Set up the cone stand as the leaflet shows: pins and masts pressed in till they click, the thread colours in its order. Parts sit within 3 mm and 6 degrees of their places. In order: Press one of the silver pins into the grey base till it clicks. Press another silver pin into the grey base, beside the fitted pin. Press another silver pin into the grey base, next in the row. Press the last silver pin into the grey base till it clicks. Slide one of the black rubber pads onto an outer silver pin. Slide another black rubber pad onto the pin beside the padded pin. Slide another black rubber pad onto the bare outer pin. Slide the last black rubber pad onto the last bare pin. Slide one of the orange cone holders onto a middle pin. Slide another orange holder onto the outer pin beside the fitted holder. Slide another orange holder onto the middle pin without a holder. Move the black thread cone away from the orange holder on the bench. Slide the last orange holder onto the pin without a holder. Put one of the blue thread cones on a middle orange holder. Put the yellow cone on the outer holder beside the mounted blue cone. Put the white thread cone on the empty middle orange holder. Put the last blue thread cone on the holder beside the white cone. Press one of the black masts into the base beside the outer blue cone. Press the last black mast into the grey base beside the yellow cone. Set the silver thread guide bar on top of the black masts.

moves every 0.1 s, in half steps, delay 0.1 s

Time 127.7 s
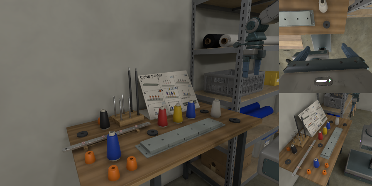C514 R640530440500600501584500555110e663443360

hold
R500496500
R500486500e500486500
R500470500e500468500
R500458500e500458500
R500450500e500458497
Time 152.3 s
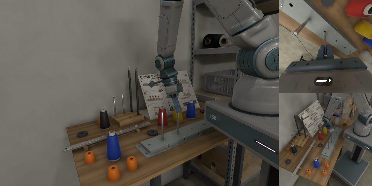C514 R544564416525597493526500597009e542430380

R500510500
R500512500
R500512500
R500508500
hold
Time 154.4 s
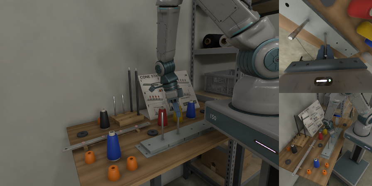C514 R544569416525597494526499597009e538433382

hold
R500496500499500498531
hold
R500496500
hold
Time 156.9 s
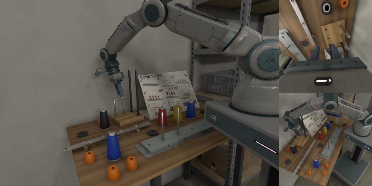C514 R470551462519598508455501589040e520460400

R438502564499456506500
R459508548501466504500
R477508532500478503500
R489504516500488503500
hold
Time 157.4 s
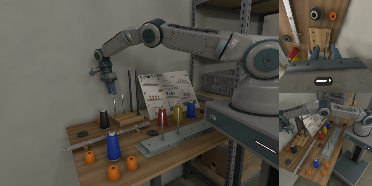C514 R458552475513598512430501571040e518477414

hold
hold
hold
R500508500
R500518503
R502532506
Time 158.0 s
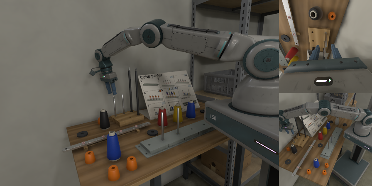C514 R458552475512599512429500571040e518478414

R505540506
R506542505
R505542504
R504534505
R502524503
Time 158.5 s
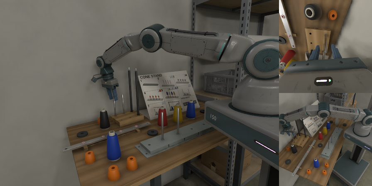C514 R459563477512599512429500571040e517483415

hold
hold
R500500500
R500500500500500500460
hold
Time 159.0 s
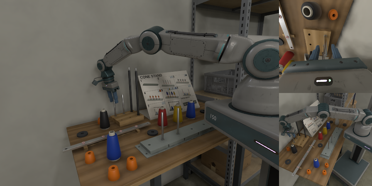C514 R459566477512599512429500571040e517484416

hold
hold
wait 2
R500496500
R501488502
R501472502
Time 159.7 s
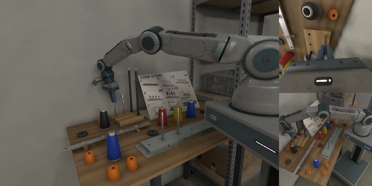C514 R459565477512599512429500571009e517484416

R500456500
R502452499
R500460500
R500476500
hold
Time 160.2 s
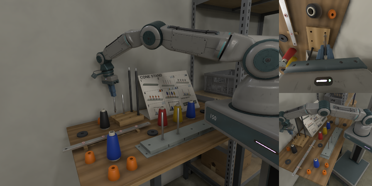C514 R459555477512599512429500571009e518479415

hold
hold
R510496493502508499500
R522492483500518497500
R544484465502530496500e502442459
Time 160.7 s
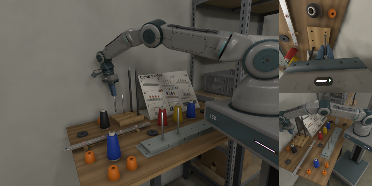C514 R461554476513598512432500574009e518478415

R566478448504542495500e505420444
R583476438504548495500e515412436
R592478436501548494500
R598484437501544494500
R598490437499540496500
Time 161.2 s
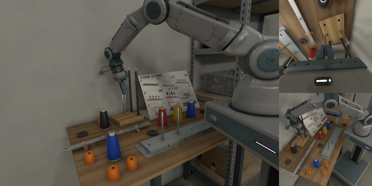C514 R480550462520598507466500594009e522458401

R600496440500538497500
R602500446500538500500
R602502449500536500500
R603504450498536501500
R605506454498534501500
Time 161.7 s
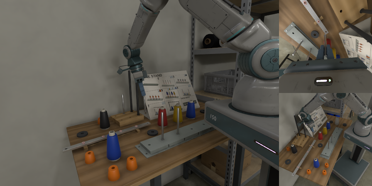C514 R508550447521598500500500600009e532440390

R606508458501534502500e541458482
R604510459501532502500e538464484
R604512462501532502500
R605514466501530502500
R606516468501528502500
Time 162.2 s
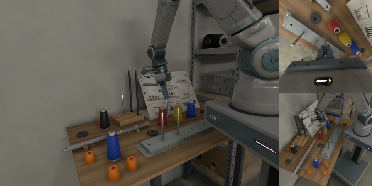C514 R536553436518598494531500595009e544429386

R600520470500526500500
R588520474500522500500
R564516482500516500500
R542510489500510500500
R521506494
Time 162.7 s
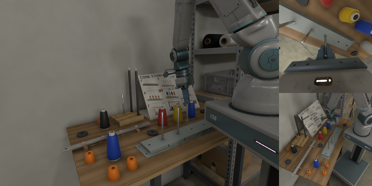C514 R558558429515598491549500587009e553424390

hold
R502500499500500500500
hold
hold
hold
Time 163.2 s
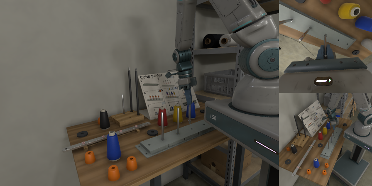C514 R560559428515598491550500586009e554424391

hold
R504506499
R509512498
R510518497
R509520496
R508518497
R505514496
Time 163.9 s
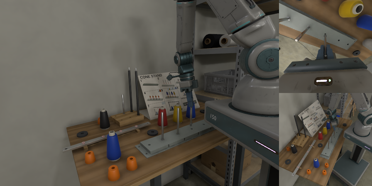C514 R562562428515598491550500586009e552426394

R502510499
R500508500
R500512500
R500514500
R500508500
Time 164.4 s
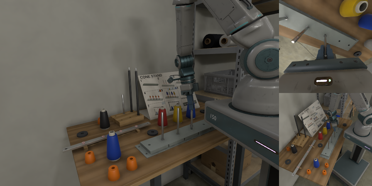C514 R563566428515598491550500586009e551428397

hold
hold
R502508499
R502514499501500502500
R502516499
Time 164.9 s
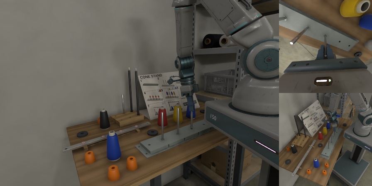C514 R563567428515599491550500587009e550429399

R502516499501500502500
R502518499
R500514500
hold
hold
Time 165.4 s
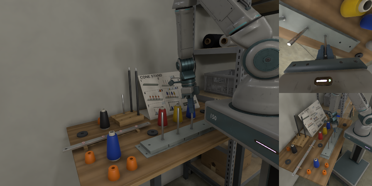C514 R563569427514599492550500586009e550429401

R500504500
R499496498
hold
hold
R500494500
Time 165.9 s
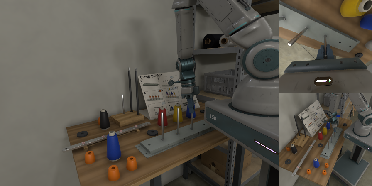C514 R563569427514599493550499586009e550429400

hold
hold
R500496500500500500531
hold
hold
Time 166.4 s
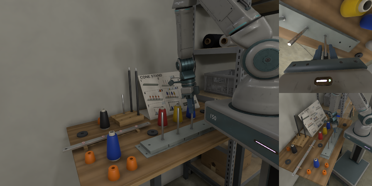C514 R563569427514599493550499586038e550429400

hold
R500492500
R498476501
R486468505500494500500e504486462
R467468512500484500500
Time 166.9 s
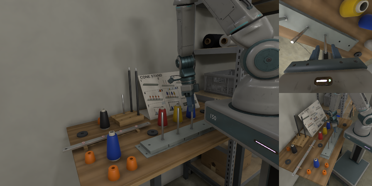C514 R563565428514599493550500587040e552427398

R443470520500470500500
R423470528500458500500
R410470533498450501500
R402474533497446500500
R404476535499444498484
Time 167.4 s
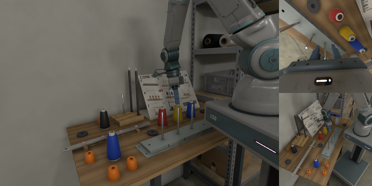C514 R544557434515599497517500599040e550426389

R404478535500444500500
R405480536500446500500
R405482536499446498500
R404484539500446497500
R407486540502446499500e466528508
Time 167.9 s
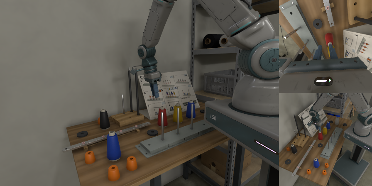C514 R518551444517598505466501594024e543430389

R410486540503446498500
R412488543503444498500
R415490546503446498500
R420490550505446496500
R426492551506446498500
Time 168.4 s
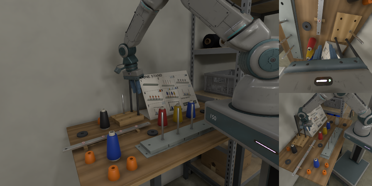C514 R494547456515598516424501565024e535439393

R430494553504446499500
R436500558504446499500
R444506562504444502500
R454514562502446503500
R465520564501452502500
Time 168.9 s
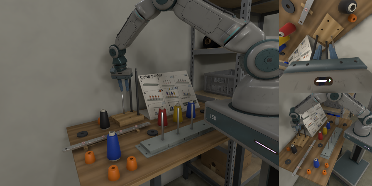C514 R477547471506597525402501519024e530448403

R476524555501462502500
R486522541500472503500
R492514523498484501500
R499506508
hold
